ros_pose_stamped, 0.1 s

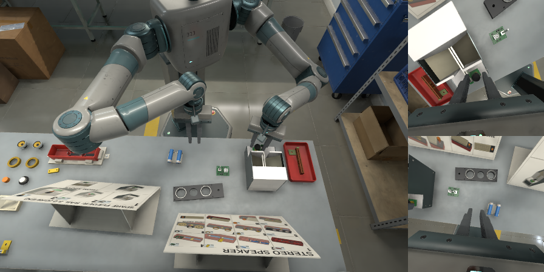R 434 -216 176, 14 -9 -99, -52 -85 0, 24. L 562 19 111, -2 -1 -100, -79 -62 2, 39. Base. Camera 823 -392 919, -45 25 -86, 50 87 0
right_pose: {position: {x: 0.4336, y: -0.2162, z: 0.1759}, orientation: {x: 0.960, y: -0.269, z: 0.081, w: 0.022}}
right_gripper: {position: 0.0236}
left_pose: {position: {x: 0.5625, y: 0.0188, z: 0.1108}, orientation: {x: 0.899, y: -0.438, z: -0.006, w: 0.008}}
left_gripper: {position: 0.0390}
base: {forward: 0.0000, left: 0.0000, turn_left: 0.000}

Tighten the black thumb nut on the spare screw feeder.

right_pose: {position: {x: 0.4336, y: -0.2161, z: 0.1759}, orientation: {x: 0.960, y: -0.269, z: 0.081, w: 0.022}}
right_gripper: {position: 0.0231}
left_pose: {position: {x: 0.5624, y: 0.0187, z: 0.1107}, orientation: {x: 0.898, y: -0.439, z: -0.006, w: 0.008}}
base: {forward: 0.0001, left: 0.0000, turn_left: 0.000}
